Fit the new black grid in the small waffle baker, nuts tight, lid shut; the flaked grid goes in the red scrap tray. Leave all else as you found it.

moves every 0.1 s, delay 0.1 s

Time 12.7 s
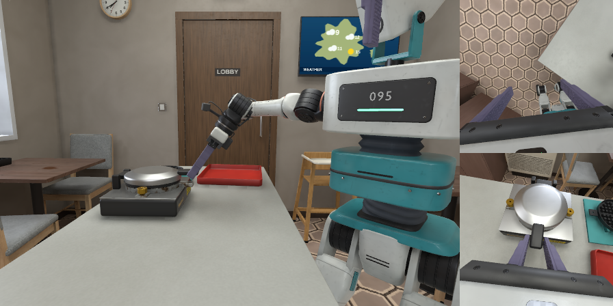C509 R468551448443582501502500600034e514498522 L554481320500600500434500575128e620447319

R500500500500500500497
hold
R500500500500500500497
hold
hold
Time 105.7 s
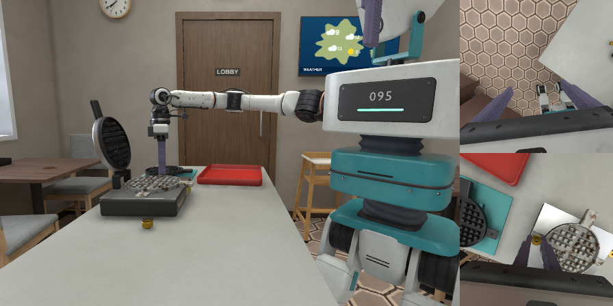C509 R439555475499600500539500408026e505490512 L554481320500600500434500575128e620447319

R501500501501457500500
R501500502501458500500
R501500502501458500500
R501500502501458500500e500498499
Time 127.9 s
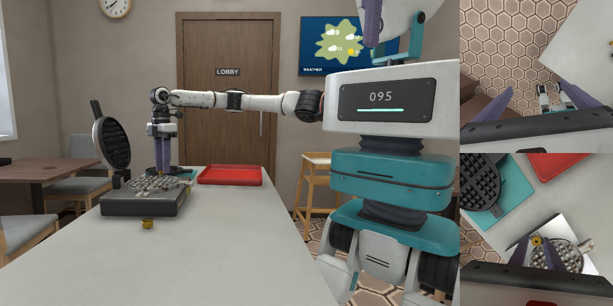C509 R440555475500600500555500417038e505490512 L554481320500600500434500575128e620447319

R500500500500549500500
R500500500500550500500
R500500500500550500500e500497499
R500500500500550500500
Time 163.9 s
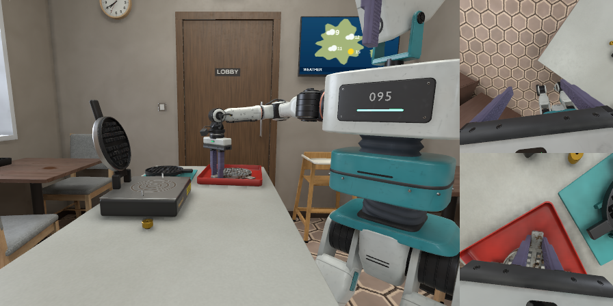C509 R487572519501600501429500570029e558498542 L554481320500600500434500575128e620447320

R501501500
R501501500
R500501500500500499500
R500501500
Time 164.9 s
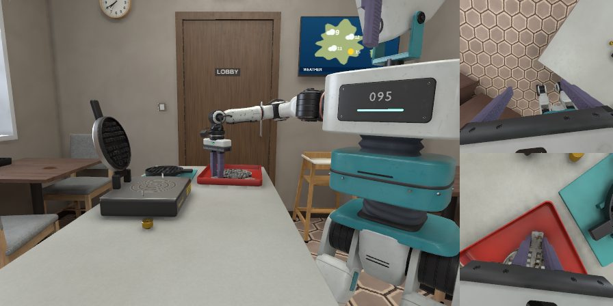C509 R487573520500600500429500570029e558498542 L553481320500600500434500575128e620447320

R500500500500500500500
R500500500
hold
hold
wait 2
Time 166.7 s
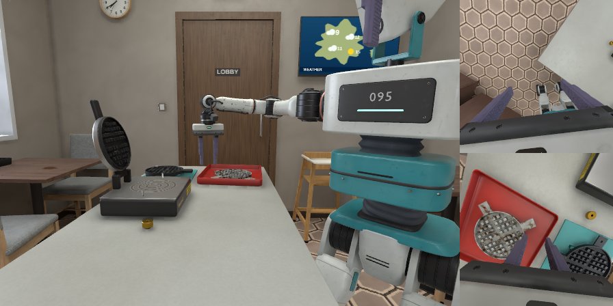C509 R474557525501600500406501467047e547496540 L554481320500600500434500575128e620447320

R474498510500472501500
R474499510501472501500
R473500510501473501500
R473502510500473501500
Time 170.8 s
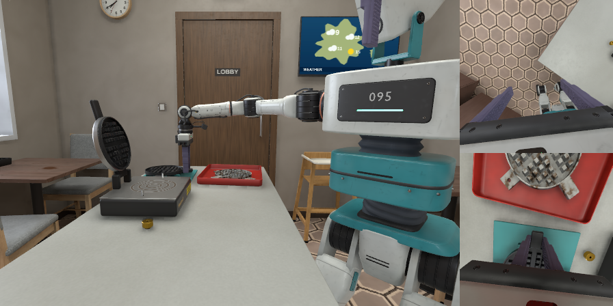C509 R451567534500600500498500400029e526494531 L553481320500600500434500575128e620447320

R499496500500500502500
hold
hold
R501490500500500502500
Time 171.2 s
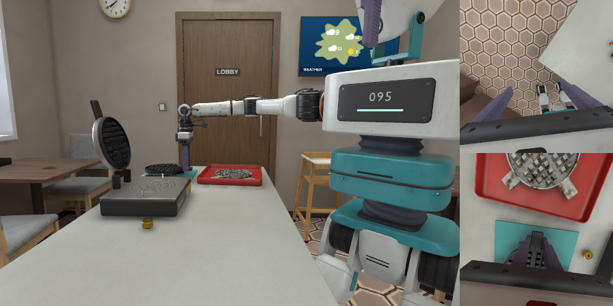C509 R451566534500600500498500400029e526494531 L553481320500600500434500575128e620447320

R502483500e505502504
R504481499e505502504
R505482498e505500504
R505483494e505499504
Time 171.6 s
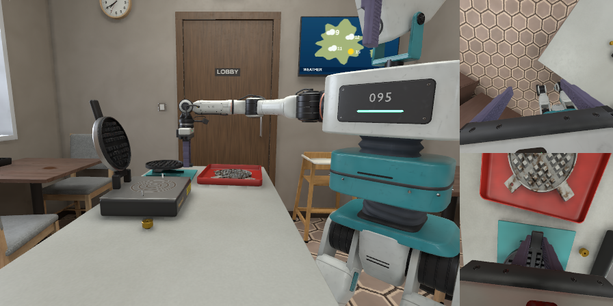C509 R453560534499600500498500400029e528495533 L553481320500600500434500575128e620447320

R506485489e505500504
R507485482e505501503
R508487477
R509489475
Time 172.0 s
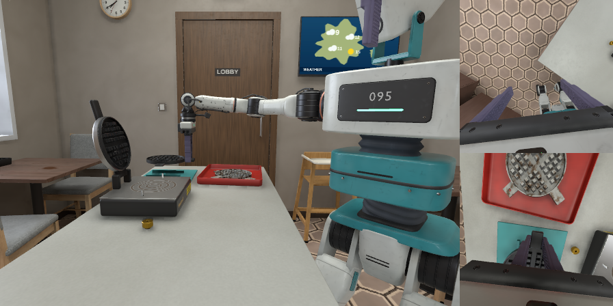C509 R456554528499600501498501400029e531495534 L553481320500600500434500575128e620447320

R510492474500500501500
R509493473
R509494472
R508495471
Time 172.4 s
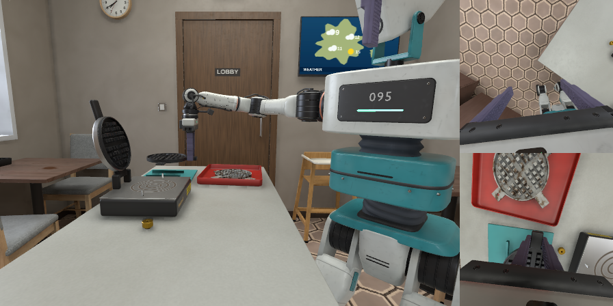C509 R459551517499600501498501400029e532494534 L553481320500600500434500575128e620447320

R508497470
R508498467
R508498466e493502497
R506497466e491503496
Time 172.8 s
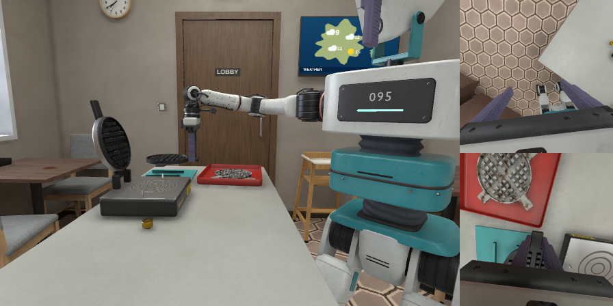C509 R463550503499600501498501400029e530494534 L553481320500600500434500575128e620447320

R505497467e490502494
R504498467
R503498467
R503498468
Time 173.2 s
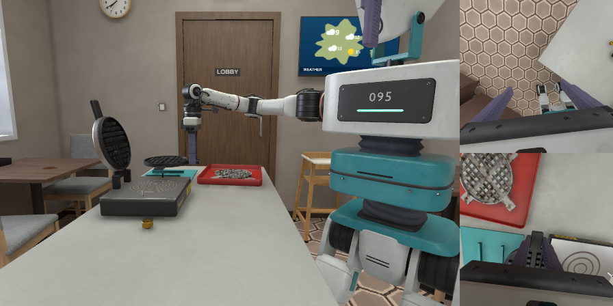C509 R465549488499600501498501400029e525495530 L553481320500600500434500575128e620447320

R503499469
R504499469
R504499470
R504499471
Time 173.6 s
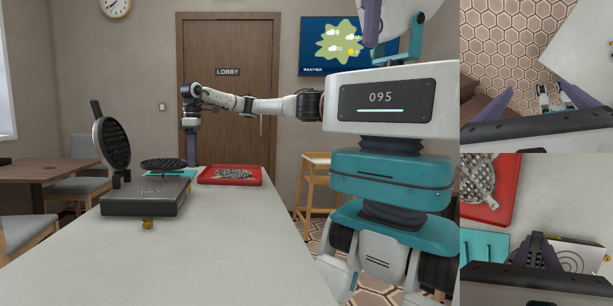C509 R467550474499600501498501400029e518494526 L553481320500600500434500575128e620447320

R504498472
R502498473
R501499473
R498501475
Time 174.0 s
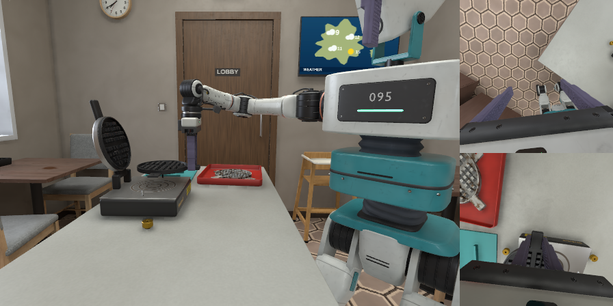C509 R468550462499600501498501400029e512494520 L553481320500600500434500575128e620447320

R496501478
R495501480
R495502482
R495503485
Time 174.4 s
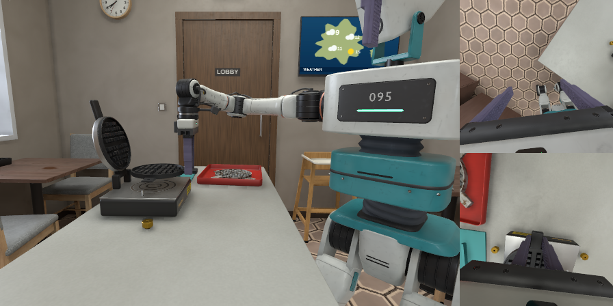C509 R466551452499600501498501400029e506495514 L553481320500600500434500575128e620447320

R494503488
R496501493
R498499498
hold
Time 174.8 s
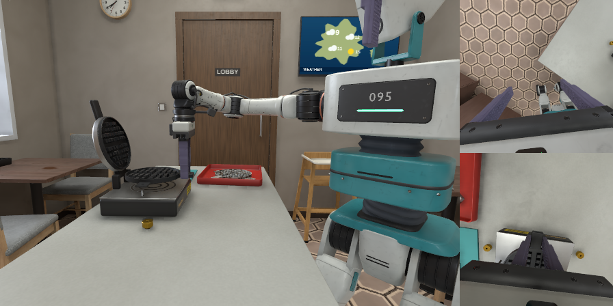C509 R464552448499600501498501400029e504495511 L553481320500600500434500575128e620447320

hold
hold
R500500500
R500501499
R500502499
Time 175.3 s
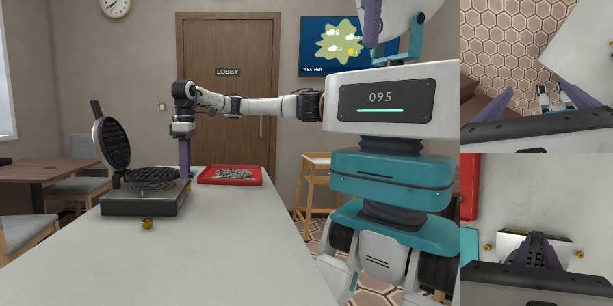C509 R464553448499600501498501400029e504495511 L553481320500600500434500575128e620447320

R500502500
R500502500500501502500
R499502500
R499502500
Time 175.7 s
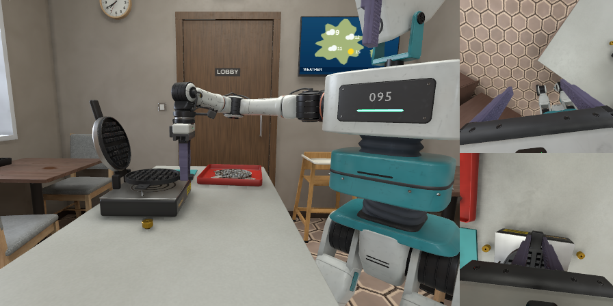C509 R464554448499600501497501400029e504495511 L553481320500600500434500575128e620447320

R499502500
R500500500500500501500
hold
hold
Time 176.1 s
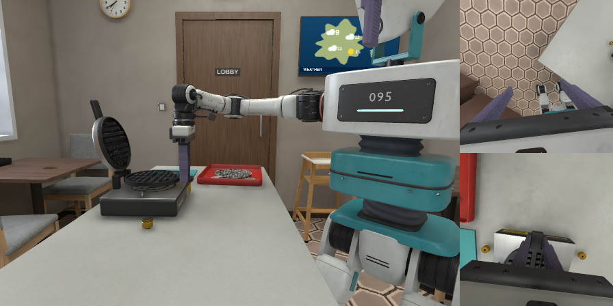C509 R464555448499600501497501400029e504495511 L553481320500600500434500575128e620447320

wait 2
R499500500
R499501500
R500501500
R500501499
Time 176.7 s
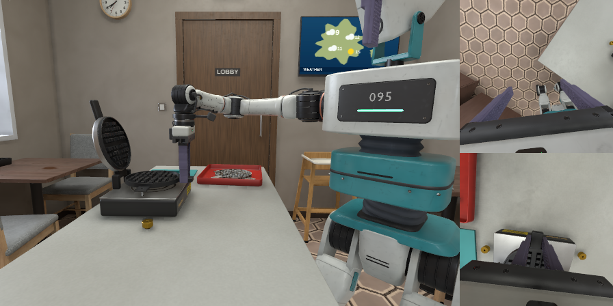C509 R464556448499600501497501400029e504496511 L553481320500600500434500575128e620447320

hold
R500501500
R500501500
R500500500500500501500
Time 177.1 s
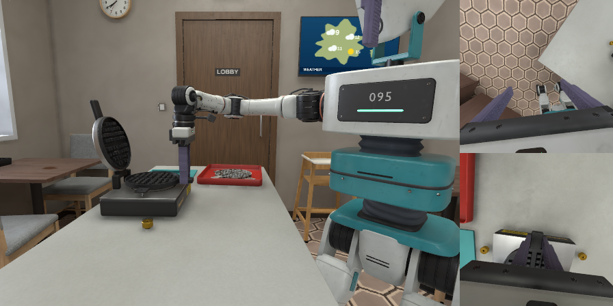C509 R464557448499600501497501400029e504496511 L553481320500600500434500575128e620447320

R499499500
hold
hold
hold
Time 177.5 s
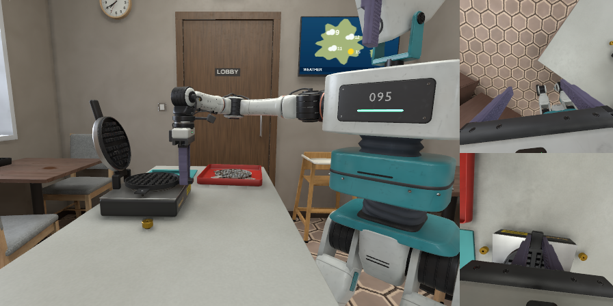C509 R464557448499600501497501400029e504496511 L553481320500600500434500575128e620447320

R500500500
R501501500
R501502501
R500502501500500501500
R499502501
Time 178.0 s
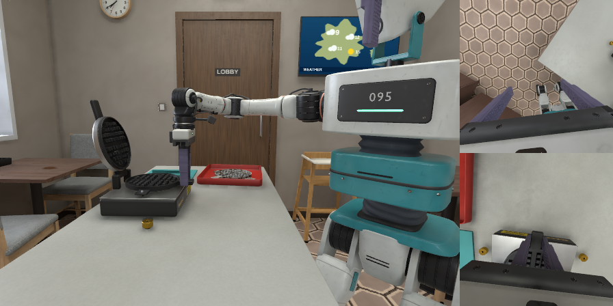C509 R464558448499600501497501400029e504496511 L553481320500600500434500575128e620447320

R499502500
R500502500
R500502500
hold
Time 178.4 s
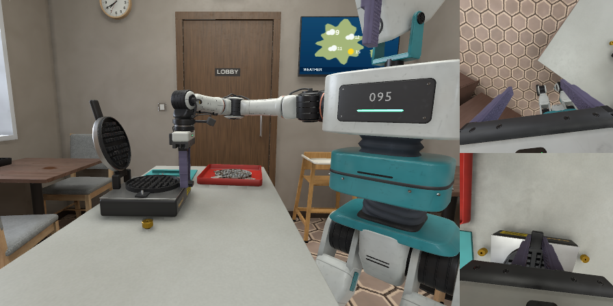C509 R464560448499600500497500400029e505496512 L553481320500600500434500575128e620447320

hold
hold
R500502500500500499516
hold
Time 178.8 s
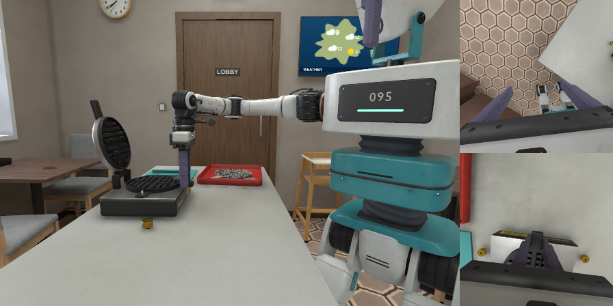C509 R464560448500600500497500400029e504496511 L554481320500600500434500575128e620447320

hold
hold
hold
hold
R500498501
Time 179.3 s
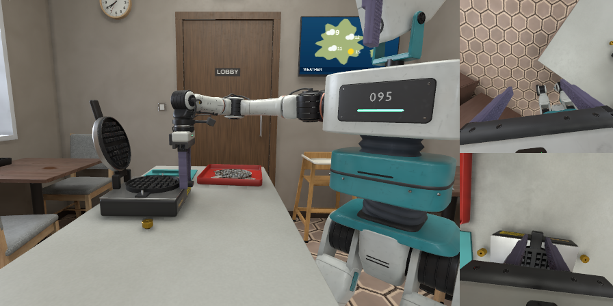C509 R464560448500600500497500400045e504496511 L554481320500600500434500575128e620447320

R500493501500499500500
R500487500
R500484500
R500490500
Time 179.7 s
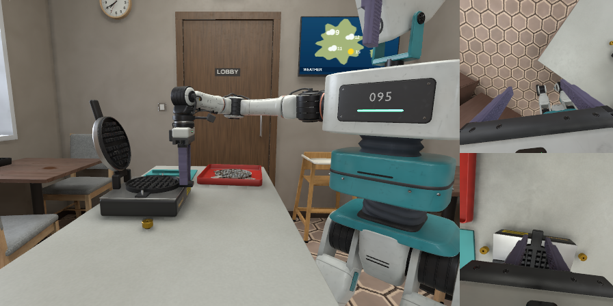C509 R464555449500600500498500400045e504496511 L554481320500600500434500575128e620447320

R500497500
hold
hold
R499494503500487500496
R497489505500474500500e501496502
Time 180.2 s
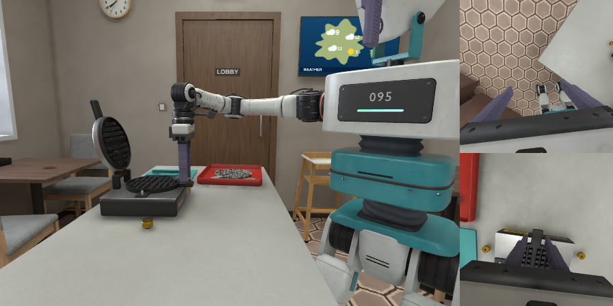C509 R464554449500600500501500400045e504495511 L554481320500600500434500575128e620447320

R496489508500470500500e502496503
R495492510500470500500e503498504
R494494513500470500500e504500504
R494495515500469500500e505500505
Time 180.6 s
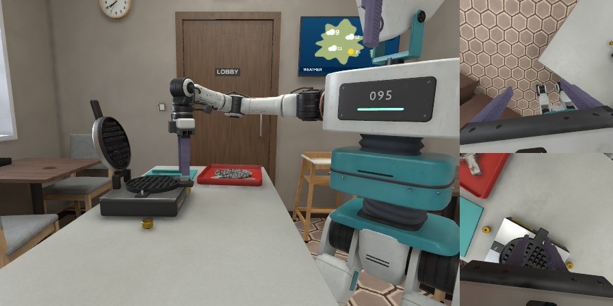C509 R462549453500600500544500410041e506494513 L554481320500600500434500575128e620447319

R494497517500469501500e506500507
R494497520500470501500e507499509
R492497521500470500500
R491497523501470500500
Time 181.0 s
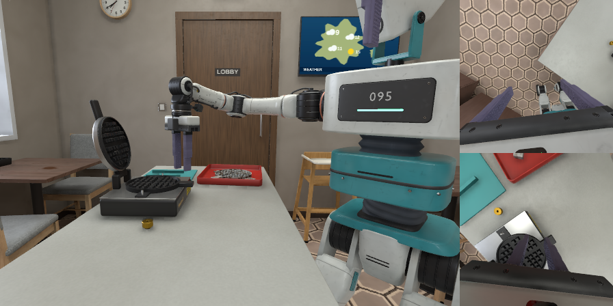C509 R459548461499600500580500440041e509494517 L554481320500600500434500575128e620447320

R490499524501469500500
R488499525500469500500
R489500525500470500500
R490501526500470500500
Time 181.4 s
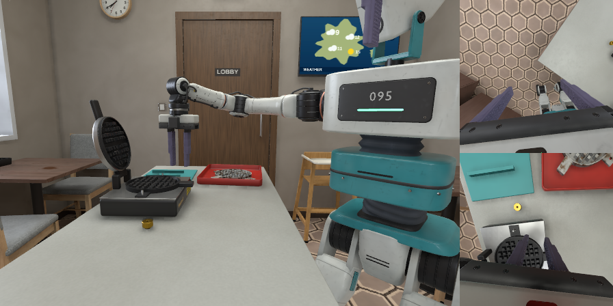C509 R455547471500600499598500482041e512494520 L554481320500600500434500575128e620447319

R489502526500469500500
R487503525500469500500
R486506523501470501500
R486508521501470501500
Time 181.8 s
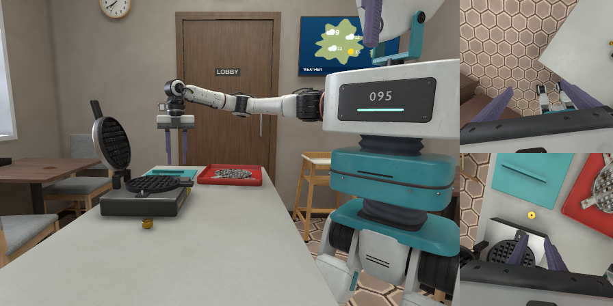C509 R450548483500600499596500528041e513494521 L554481320500600500434500575128e620447319

R488510519500469500500
R489510516500469500500
R491512512500470501500
R493515508501470501500
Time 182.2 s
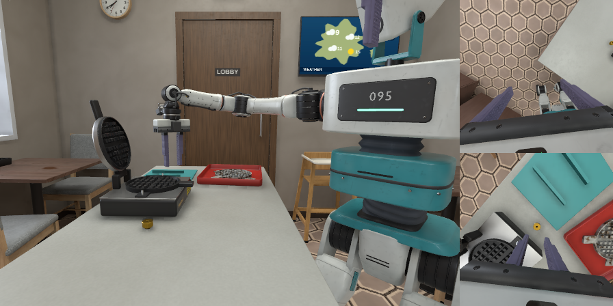C509 R445553491500600499573501568041e513494521 L554481320500600500434500575128e620447319

R495518506501469500500
R497521504500469500500
R499520502500470500500
R501517501500470500500
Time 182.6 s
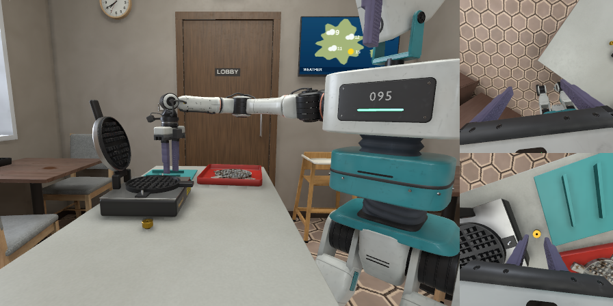C509 R443561493500600499535501594041e513494521 L554481320500600500434500575128e620447319

R501514500500470500500
R500510500500472501500
R500506499500482501500
hold
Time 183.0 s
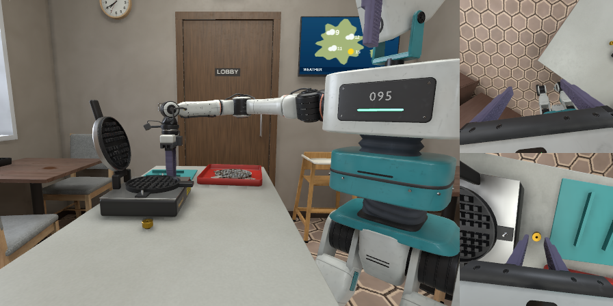C509 R443567493500600500493500600041e513495521 L554481320500600500434500575128e620447319

hold
hold
R500503501500500500496
R500506502
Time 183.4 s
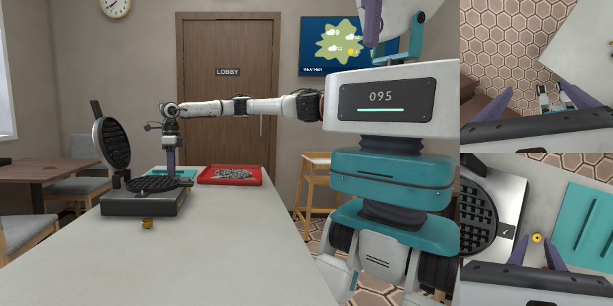C509 R443567493500600500491500600041e513495521 L554481320500600500434500575128e620447319

R499507501
R499507500
R499507501
R499507502
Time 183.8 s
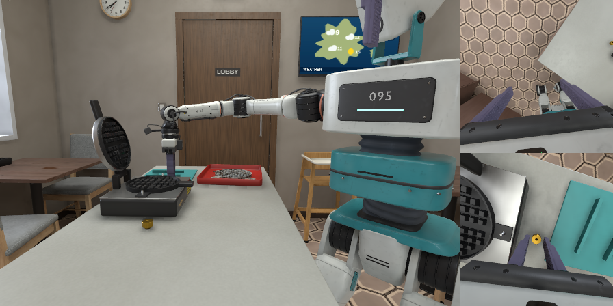C509 R443570493500600500491500600037e513495521 L554481320500600500434500575128e620447319

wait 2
R500500500
hold
R500500500500500500497
hold
R500500499500500500462
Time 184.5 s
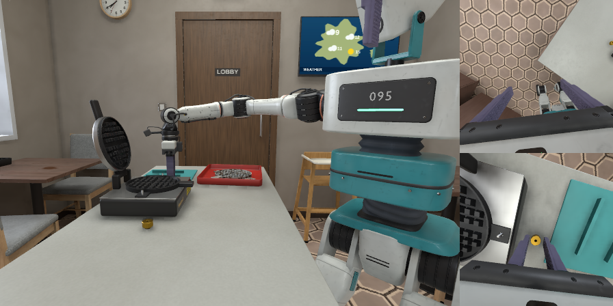C509 R442571494500600499491501600037e512495521 L554481320500600500434500575128e620447319

hold
hold
hold
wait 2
R501496500
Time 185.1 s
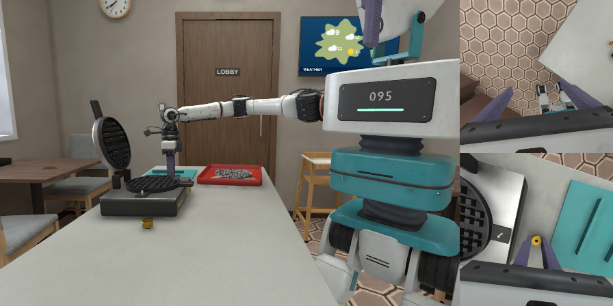C509 R442571493500600500491500600026e512495520 L554481320500600500434500575128e620447319

R501492500500498500500
R500489501
R499487500500498499500
R499486500500497499500
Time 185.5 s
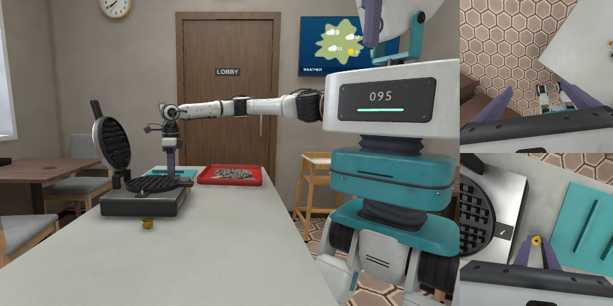C509 R442567493500600499488501599026e513495521 L554481320500600500434500575128e620447319

R500486499500497500500
R501485500
R501483500500498500500
R500483499500497500500
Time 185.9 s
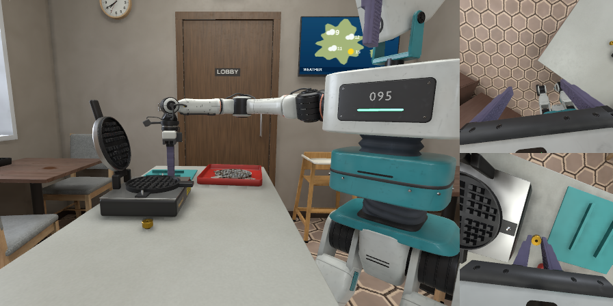C509 R443560493500600499484501599026e513494521 L554481320500600500434500575128e620447319

R498483497
R498484496500498500500
R498484496500498500500
R499485492500498500500
